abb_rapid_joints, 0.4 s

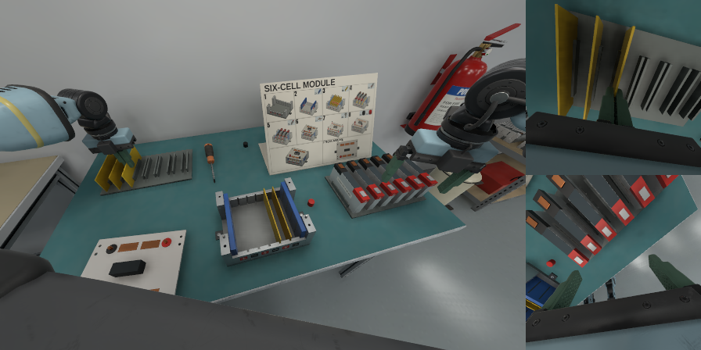R joints 122 54 -87 102 -84 97 -125, 501 -296 162, -1 0 -100, -12 -99 0, 110. L joints 124 62 -111 70 98 -80 29, 541 534 58, -1 0 -100, 40 -92 -1, 2. Torso joints 419. Base. Head 9 48. Camera 185 12 476, 66 11 -74, 16 -99 0
T_ROB_R: MoveAbsJ [122.1,54.0,-87.3,102.0,-84.3,97.5,-124.8], vmax, fine, tool0;
T_ROB_R: g_MoveTo 110.0;
T_ROB_L: MoveAbsJ [124.4,62.3,-111.4,69.7,98.5,-79.7,29.3], vmax, fine, tool0;
T_ROB_L: g_MoveTo 1.9;
Set_torso [419.4];
Set_base [0.0,0.0,0.0];
Set_head [9.0,47.7];

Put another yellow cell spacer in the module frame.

T_ROB_R: MoveAbsJ [121.9,54.0,-87.4,102.0,-84.3,97.4,-124.8], vmax, fine, tool0;
T_ROB_L: MoveAbsJ [126.2,62.5,-111.6,70.1,98.7,-81.1,29.5], vmax, fine, tool0;
T_ROB_L: g_MoveTo 0.0;
Set_base [0.0,0.1,0.0];
